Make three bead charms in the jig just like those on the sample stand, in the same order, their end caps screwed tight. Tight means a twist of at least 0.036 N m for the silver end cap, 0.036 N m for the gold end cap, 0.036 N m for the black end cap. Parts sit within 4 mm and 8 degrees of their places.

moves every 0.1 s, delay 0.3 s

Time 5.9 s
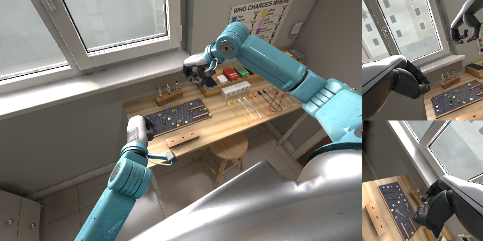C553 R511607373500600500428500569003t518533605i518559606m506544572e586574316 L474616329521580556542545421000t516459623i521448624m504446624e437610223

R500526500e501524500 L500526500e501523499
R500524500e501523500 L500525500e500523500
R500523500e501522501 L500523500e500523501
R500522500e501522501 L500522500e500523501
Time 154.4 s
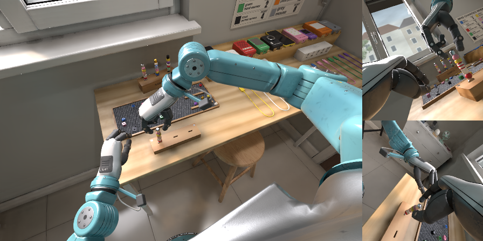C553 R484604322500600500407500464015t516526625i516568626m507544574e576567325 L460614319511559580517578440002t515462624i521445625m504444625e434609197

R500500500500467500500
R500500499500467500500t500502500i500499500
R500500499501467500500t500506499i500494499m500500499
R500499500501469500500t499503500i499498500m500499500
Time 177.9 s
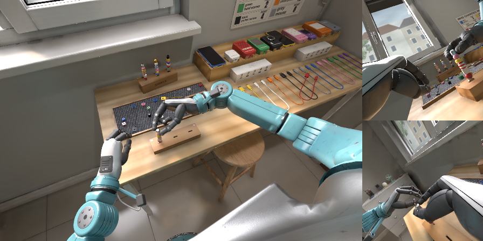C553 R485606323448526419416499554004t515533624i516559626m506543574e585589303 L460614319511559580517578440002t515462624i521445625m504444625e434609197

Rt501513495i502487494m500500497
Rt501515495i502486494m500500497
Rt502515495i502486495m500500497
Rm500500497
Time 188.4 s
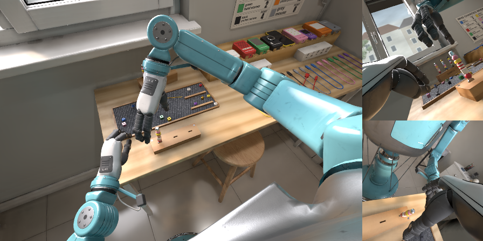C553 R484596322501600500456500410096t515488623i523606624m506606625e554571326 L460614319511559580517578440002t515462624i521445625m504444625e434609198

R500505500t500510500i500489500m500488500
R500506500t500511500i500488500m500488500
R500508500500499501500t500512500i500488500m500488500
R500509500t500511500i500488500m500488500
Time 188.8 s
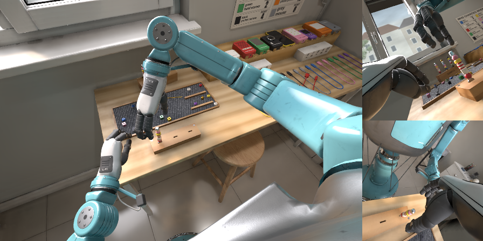C553 R484596322501600500456500410079t515499625i524590626m506595625e554571326 L460614319511559580517578440002t515462624i521445625m504444625e434609198

R500509500t500510500i500495500m500488500
R500508500t500510500i500495500m500493500e503500500
R500508501t500508500m500495500
R500507501t500504500i500498500m500497500
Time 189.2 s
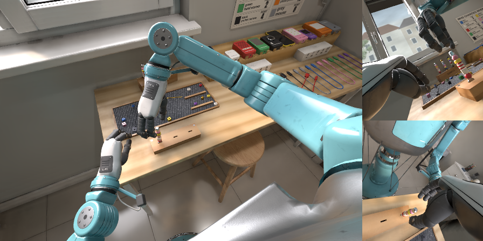C553 R484599322500600500457500410050t515513625i524575625m506580625e554573325 L460614319511559580517578440002t515462624i521445625m504444625e434609198

R501505501i500498500
R501503500501500501500t500506499i499497499m500496499
R500502500t500501500i500501500m500499500
R500501500i500501500
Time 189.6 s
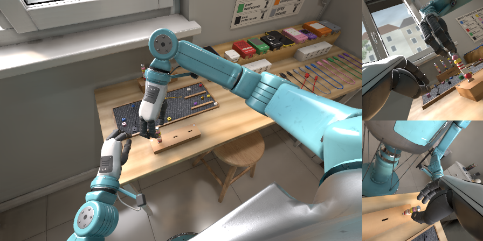C553 R484603322500600500457500410031t515523625i524568626m506570625e555573325 L460614319511559580517578440002t515462624i521445625m504444625e434609198

hold
hold
R500501500
R500502500t500504500i500498500m500497500
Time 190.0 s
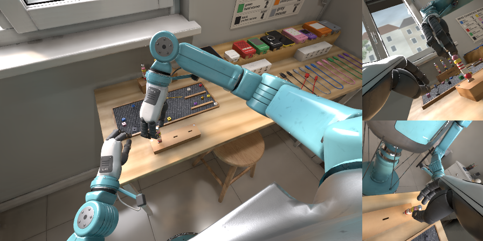C553 R484604322499600500457500410028t515525625i524568625m506568625e556573325 L460614319511559580517578440002t515462624i521445625m504444625e434609198

Rt500506500i500495500m500495500
Rt500506500m500495500
Rt500505500i500495500m500495500
Rt500505500i500495500m500495500
Rt500505500i500495500m500495500
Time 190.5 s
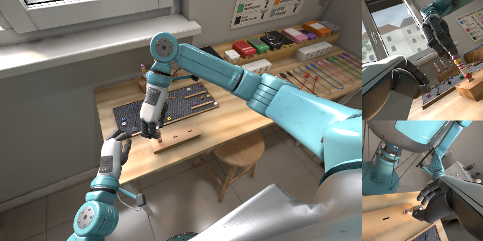C553 R484604322499600500457500410020t515529625i524565625m506564625e556574324 L460614319511559580517578440002t515462624i521445625m504444625e434609197

Rt500505500i500495500m500495500
Rt500505500i500495500m500495500
Rt500501500i500495500m500499500
Ri500494500m500500499
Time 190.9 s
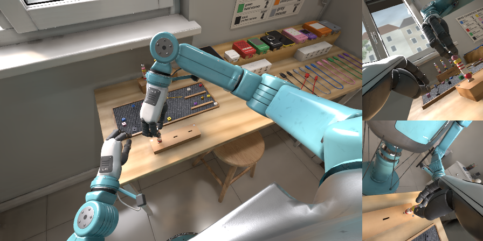C553 R484604322499600500457500410009t515535625i524559625m506559626e556574324 L460614319511559580517578440002t515462624i521445625m504444625e434609197

Rt500505498i500499499m500497498
Rt500512496i499497498m500493497
Rt501514495i499497498m500492497
Rt501513496
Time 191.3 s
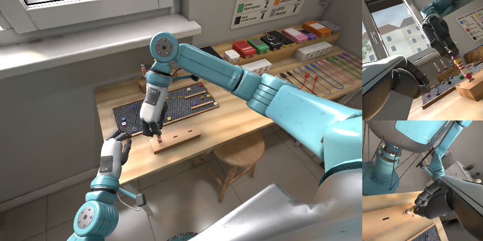C553 R484604322499600500457500410005t515536625i524554626m506558626e556574324 L460614319511559580517578440002t515462624i521445625m504444625e434609198

hold
Rt500511497m499492497
hold
R500500500500502500500
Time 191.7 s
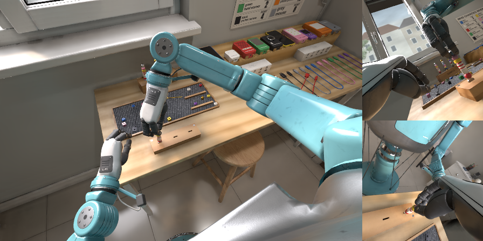C553 R484604322499600500457500410002t516538624i524554625m507557626e556574324 L460614319511559580517578440002t515462624i521445625m504444625e434609197

R501500500500505500500
R502500500500510500500
R502500500500514500500
R501500500500517500500
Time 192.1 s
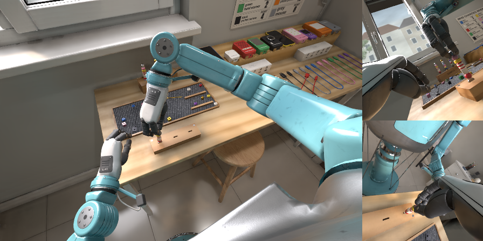C553 R484604322499600500456500410002t516538625i524554625m507557626e556574324 L460614319511559580517578440002t515462624i521445625m504444625e434609197

R500500500500518500500
R500501500500518500500
R500501500500518500500
R500500501500518500500
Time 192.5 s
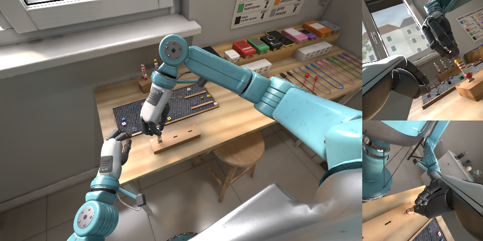C553 R485604322500600501438500422002t516538625i524553625m507557626e561575323 L460614319511559580517578440002t515462624i521445625m504444625e434609197

R501500501500518500500t500511496i499496499
R501501500500518500500t500507498
R500501500500518500500t500506498i498496499m500497499
R500501499500516500500
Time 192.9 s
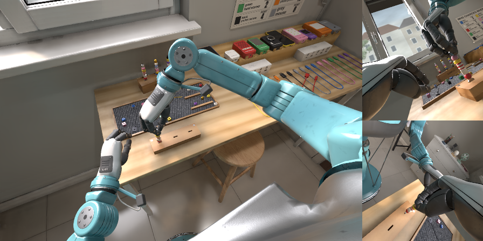C553 R484604322500600501420500440000t516546622i524552625m506551624e567577322 L460614319511559580517578440002t515462624i521445625m504444625e434609198

R500501499500513500500t500504498m500499499
R500501499500508500500t500505498i499496498m500499499
R499501500500504500500t501506497m500498499
Rt501507497
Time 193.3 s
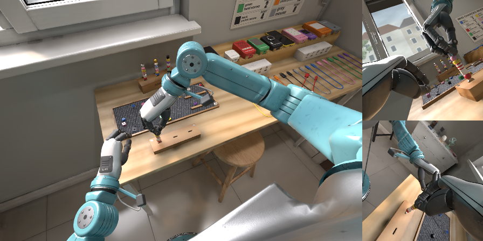C553 R485604322500600501409500460000t516548622i523551625m506549623e571578320 L460614319511559580517578440002t515462624i521445625m504444625e434609198

Rt500506497
Rt500507497
hold
R500501500i499496498
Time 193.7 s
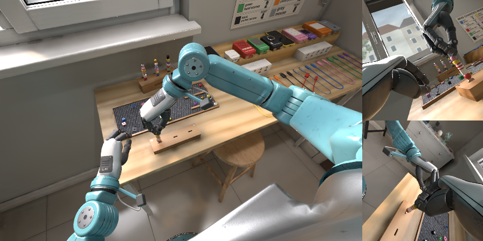C553 R485605322500600501406501467000t516548622i524551624m506548623e573578319 L460614319511559580517578440002t515462624i521445625m504444625e434609197

R501500500
R502500500t500503499i499498499m500501500
R502500500t499495502i500502501m500505502
Rt499489503i501507502m501508503
Rt499488503i501508502m501508503
Rm501507502
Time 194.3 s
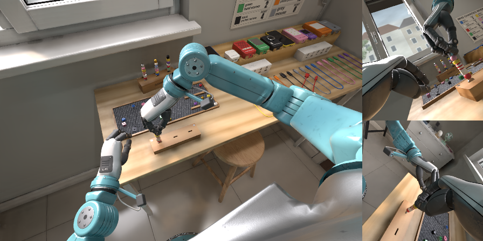C553 R485605322500600501406501467000t516549621i523548623m506548622e573578319 L460614319511559580517578440002t515462624i521445625m504444625e434609197

Ri500505501m500507502
Rt500499500
Rm500506503
R499501500m501506503
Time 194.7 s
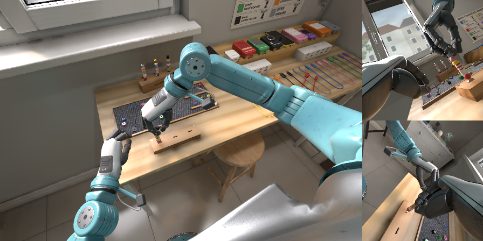C553 R486604322500600501406500467001t515538624i524555625m506553624e573578319 L460614319511559580517578440002t515462624i521445625m504444625e434609198

R500501500
R502500501m501506503
R504498501i500502501
R505495502
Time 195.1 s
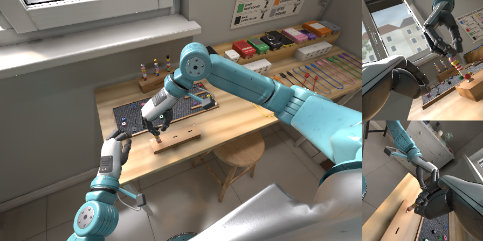C553 R486604322500600501406500467004t515537624i524556625m506555624e573578319 L460614319511559580517578440002t515462624i521445625m504444625e434609198

R504492501
R501490500i500499500
R498489498i500498500m501500500
R496492498
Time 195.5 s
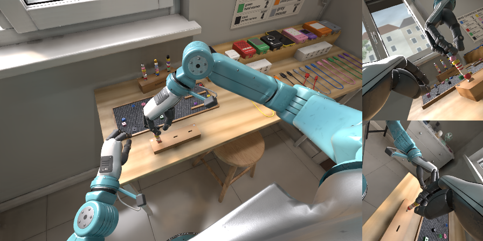C553 R487604323500600501406501467007t515537624i524559626m507559627e575577319 L460614319511559580517578440002t515462624i521445625m504444625e434609197

R493495499t500494500i500504499m500505499
R491497498t500489500i500510499m500512498
R493499498t500489500i500511499m499509498
Ri500507500m499504499
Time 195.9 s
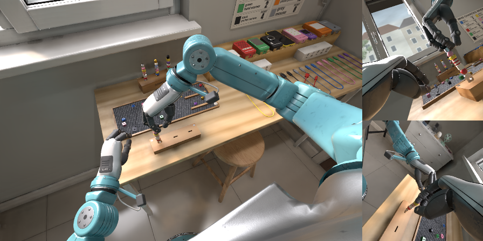C553 R487600322500600501406501467007t515537624i524558626m507560627e574576320 L460614319511559580517578440002t515462624i521445625m504444625e434609198

R499500500i500502500m499499500
hold
hold
hold
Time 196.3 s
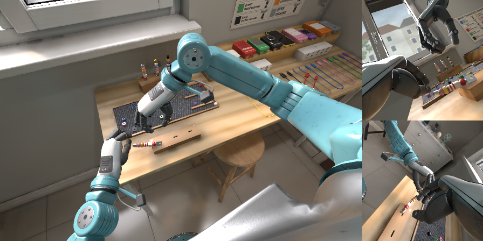C553 R484599322501600501406501467028t515526624i524568625m507570625e571576321 L460614319511559580517578440002t515462624i521445625m504444625e434609198

Rt500499501i500502501m500499500
Rt500491502i499511503m499492496
Rt500478502i497524502m499479477
Rt500469499i494528499m500477461
Rt500472497i494525496m501488461
Ri494514496m501496474
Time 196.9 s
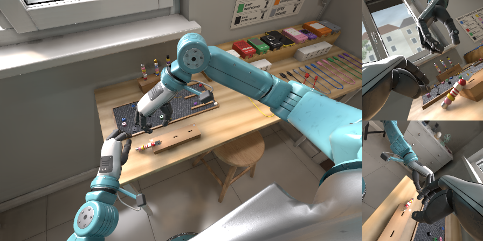C553 R484599322500600501406501467030t515524625i524570626m506568625e571576321 L460614319511559580517578440002t515462624i521445625m504444625e434609198

Rm500500488
Rm500499495
hold
R500500500500501500500t500509501i500494501 L498500499
